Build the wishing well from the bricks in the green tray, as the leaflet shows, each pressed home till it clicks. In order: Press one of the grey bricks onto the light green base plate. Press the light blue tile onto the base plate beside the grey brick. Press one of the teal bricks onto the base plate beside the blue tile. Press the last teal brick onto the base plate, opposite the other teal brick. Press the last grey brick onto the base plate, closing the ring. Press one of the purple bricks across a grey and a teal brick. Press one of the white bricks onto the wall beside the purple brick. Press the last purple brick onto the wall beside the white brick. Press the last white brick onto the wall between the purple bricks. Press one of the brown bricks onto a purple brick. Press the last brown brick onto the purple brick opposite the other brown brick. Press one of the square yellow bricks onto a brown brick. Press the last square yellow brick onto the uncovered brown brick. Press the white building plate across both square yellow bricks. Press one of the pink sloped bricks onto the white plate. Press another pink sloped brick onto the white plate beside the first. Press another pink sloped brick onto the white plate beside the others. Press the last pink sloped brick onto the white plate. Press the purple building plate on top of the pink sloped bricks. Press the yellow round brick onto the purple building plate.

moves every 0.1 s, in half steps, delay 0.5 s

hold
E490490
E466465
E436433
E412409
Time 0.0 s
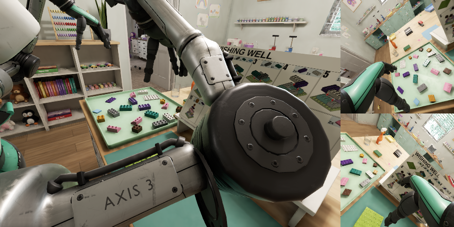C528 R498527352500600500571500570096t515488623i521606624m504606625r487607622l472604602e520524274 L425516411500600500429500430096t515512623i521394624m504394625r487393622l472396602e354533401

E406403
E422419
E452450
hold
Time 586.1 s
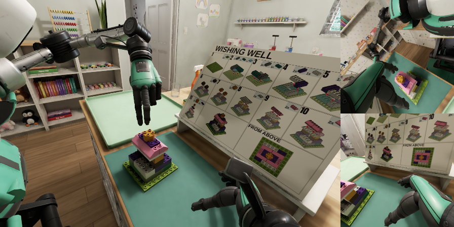C528 R529581303451571550571500570096t515488623i521606624m504606625r487607622l472604602e492532191 L481550343502600501472500596096t515509624i524397625m507397626r490459566l479461560e400516396

L454502574500484503500e441516503
L462498565500486500500e449508499
L467500551500488500500
L474502538500490503500
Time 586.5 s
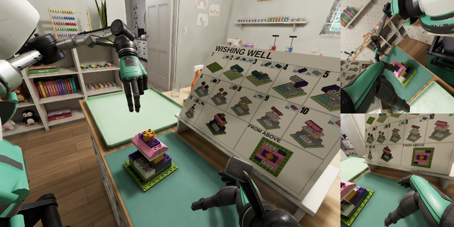C528 R529581303451572550571500570096t515488623i521606624m504606625r487607622l472604602e492533191 L467551364501600501457500590096t515512623i524396625m507394626r490459566l479461560e377520402

L483500526
L490500516501498502500
hold
L498500501500498500500
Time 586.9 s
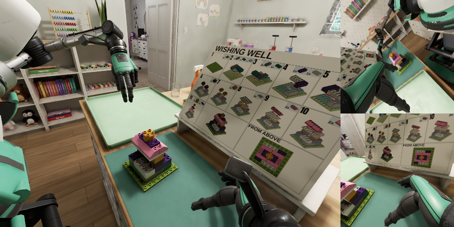C528 R529581303451572550571500570096t515488623i521606624m504606625r487607622l472604602e492533191 L459551378501600500448500585096t515512623i524396625m507394626r490459566l479461560e368523403

L500500500
hold
hold
hold
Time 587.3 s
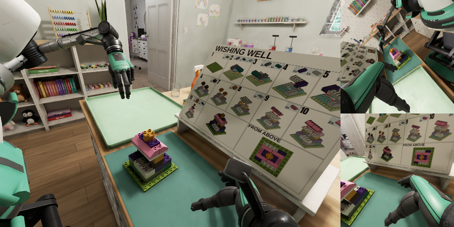C528 R529582303451572549571500570096t515488623i521606624m504606625r487607622l472604602e492533191 L454552385500600500444500583096t515512623i524396625m507394626r490459566l479461560e363524402

hold
hold
hold
hold
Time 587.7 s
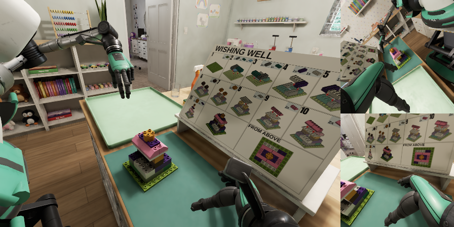C528 R529582303451572549571500570096t515488623i521606624m504606625r487607622l472604602e492533191 L454552385500600500443500582096t515512623i524396625m507394626r490459566l479461560e363524402

hold
hold
hold
hold
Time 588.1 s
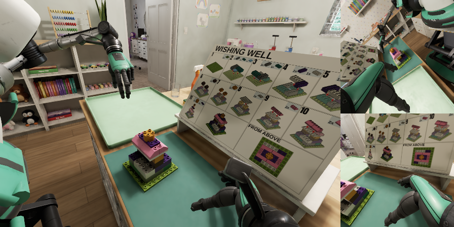C528 R529582303451572549571500570096t515488623i521606624m504606625r487607622l472604602e492533191 L454552385500600500443500582096t515512623i524396625m507394626r490459566l479461560e363524402

hold
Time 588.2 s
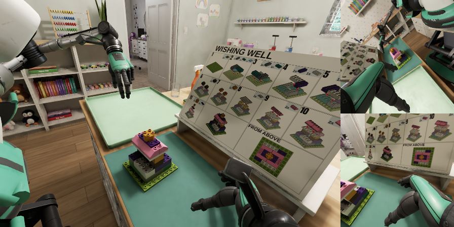C528 R529582303451572549571500570096t515488623i521606624m504606625r487607622l472604602e492533191 L454552385500600500443500582096t515512623i524396625m507394626r490459566l479461560e363524402

hold
hold
hold
hold
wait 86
done
